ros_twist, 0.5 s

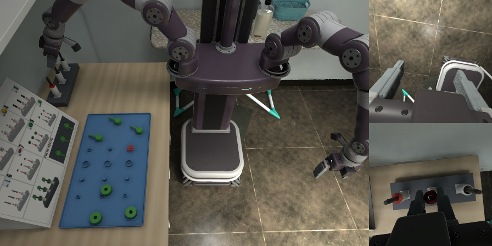R 30 -747 946, 1 -43 -90, -99 -10 4, 25. L 450 371 777, 0 0 -100, 0 -100 0, 94. Base. Camera 839 -182 1633, -59 0 -81, -1 100 1

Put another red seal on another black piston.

right_twist: {linear: {x: -0.002, y: 0.007, z: -0.014}, angular: {x: 0.00, y: 0.00, z: 0.00}}
right_gripper: {position: 0.020}
left_twist: {linear: {x: 0.000, y: 0.000, z: 0.000}, angular: {x: 0.00, y: 0.00, z: 0.00}}
left_gripper: {position: 0.094}
cmd_vel: {linear: {x: 0.000, y: 0.000}, angular: {z: 0.000}}
